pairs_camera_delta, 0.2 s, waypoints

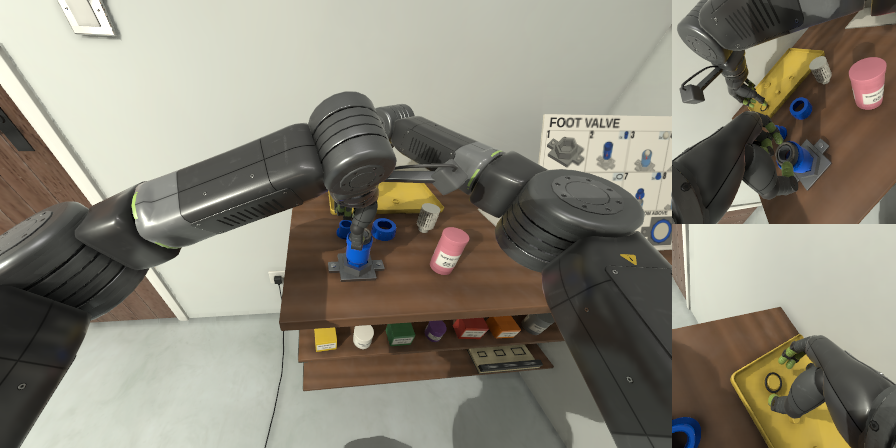R 33 -94 623, -3 79 62, -53 -54 65, 49, tips 15 15 124, 24 79 126, 6 79 125, -10 40 66, -21 39 60. L 44 21 411, -3 79 62, -21 60 -77, 18, tips 17 -24 106, 17 -69 108, 6 -44 67, -10 -42 59, -22 -40 54. Base. Head -8 22. Camera 1195, 4 -79 -62

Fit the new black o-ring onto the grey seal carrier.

R: position x=+0 y=+0 z=+0 grip=-1 thumb thumb_x=+0 thumb_y=+0 thumb_z=+0 index index_x=+0 index_y=+0 index_z=+0 middle middle_x=+0 middle_y=+0 middle_z=+0 ring ring_x=+0 ring_y=+0 ring_z=-1 little little_x=+0 little_y=+0 little_z=+0 | L: position x=+0 y=-3 z=-2 grip=-15 thumb thumb_x=+0 thumb_y=-2 thumb_z=-1 index index_x=+1 index_y=+4 index_z=-2 middle middle_x=+0 middle_y=+0 middle_z=+0 ring ring_x=+0 ring_y=+0 ring_z=+0 little little_x=+0 little_y=+0 little_z=+0
